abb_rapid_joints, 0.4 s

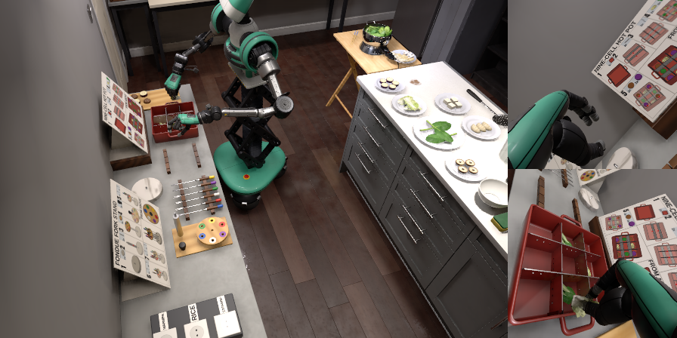R joints 27 37 -44 121 32 -69 8, 436 -63 126, 14 -7 -99, 71 71 5, 0, tips 15 38 124, 17 51 126, 7 45 64, -10 42 56, -22 41 51. L joints -9 58 6 114 42 -19 3, 541 348 234, 67 1 -74, -70 34 -63, 31, tips 15 -24 124, 23 -70 125, 6 -70 125, -10 -40 66, -22 -38 59. Torso joints 330. Base. Camera 768 1719 1435, -29 -61 -74, -90 43 0
T_ROB_R: MoveAbsJ [27.0,37.5,-43.8,120.7,31.5,-69.0,7.7], vmax, fine, tool0;
T_ROB_R: g_MoveTo 0.0;
T_ROB_R: Set_thumb [14.6,37.7,124.5];
T_ROB_R: Set_index [16.6,51.4,125.6];
T_ROB_R: Set_middle [6.6,44.7,63.6];
T_ROB_R: Set_ring [-9.9,41.8,56.4];
T_ROB_R: Set_little [-22.0,41.4,51.0];
T_ROB_L: MoveAbsJ [-9.2,57.7,6.1,114.2,42.2,-19.4,2.5], vmax, fine, tool0;
T_ROB_L: g_MoveTo 30.9;
T_ROB_L: Set_thumb [15.0,-24.0,124.3];
T_ROB_L: Set_index [23.4,-69.8,125.2];
T_ROB_L: Set_middle [6.4,-70.0,125.3];
T_ROB_L: Set_ring [-9.7,-40.4,66.2];
T_ROB_L: Set_little [-21.5,-38.5,59.0];
Set_torso [330.4];
Set_base [0.0,0.0,0.0];

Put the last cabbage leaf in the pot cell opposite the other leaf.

T_ROB_R: MoveAbsJ [28.2,18.6,-50.7,115.9,15.9,-82.0,26.9], vmax, fine, tool0;
T_ROB_R: Set_thumb [15.9,49.9,120.0];
T_ROB_R: Set_index [18.5,39.5,121.1];
T_ROB_R: Set_middle [6.6,44.8,63.3];
T_ROB_R: Set_ring [-10.0,42.4,55.8];
T_ROB_R: Set_little [-21.4,41.0,51.6];
T_ROB_L: MoveAbsJ [-9.3,57.8,6.1,114.2,42.2,-19.3,2.5], vmax, fine, tool0;
T_ROB_L: g_MoveTo 31.2;
T_ROB_L: Set_thumb [15.0,-24.2,124.3];
T_ROB_L: Set_index [23.4,-69.6,125.2];
T_ROB_L: Set_middle [6.4,-69.3,125.2];
T_ROB_L: Set_ring [-9.8,-40.5,65.7];
T_ROB_L: Set_little [-21.3,-38.5,59.1];
